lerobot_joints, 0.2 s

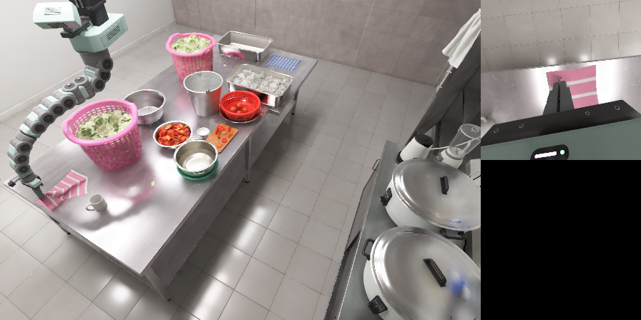R joints 17 29 4 -7 1 -18 -15, 731 -268 902, 10 -5 -99, -20 -98 2, 2. Torso joints 415. Base. Camera 1411 1103 2255, -66 -13 -74, -19 98 0
{"j1.pos": 17.0, "j2.pos": 29.3, "j3.pos": 4.4, "j4.pos": -7.0, "j5.pos": 0.7, "j6.pos": -17.9, "j7.pos": -14.8, "grip.pos": 2, "t1.pos": 415.5, "forward.pos": 0.0, "left.pos": 0.0, "turn_left.pos": 0.0}

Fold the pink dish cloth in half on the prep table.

{"j1.pos": 18.6, "j2.pos": 27.8, "j3.pos": 5.1, "j4.pos": -6.7, "j5.pos": 1.7, "j6.pos": -15.2, "j7.pos": -17.3, "grip.pos": 0, "t1.pos": 415.4, "forward.pos": 0.0, "left.pos": 0.0, "turn_left.pos": 0.0}
